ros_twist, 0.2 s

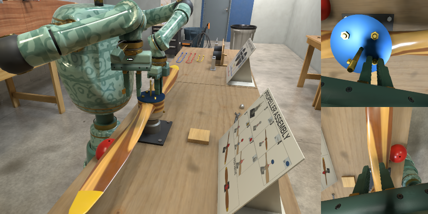R 388 -321 1168, 0 0 -100, -93 -36 0, 21. L 341 -35 1054, 0 0 -100, 5 100 0, 12. Base. Camera 726 -871 1433, -37 82 -44, 91 41 0

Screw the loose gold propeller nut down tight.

right_twist: {linear: {x: 0.000, y: 0.000, z: 0.000}, angular: {x: 0.00, y: 0.00, z: 0.00}}
right_gripper: {position: 0.021}
left_twist: {linear: {x: 0.001, y: -0.002, z: -0.001}, angular: {x: 0.00, y: 0.00, z: -0.06}}
left_gripper: {position: 0.007}
cmd_vel: {linear: {x: 0.000, y: 0.000}, angular: {z: 0.00}}
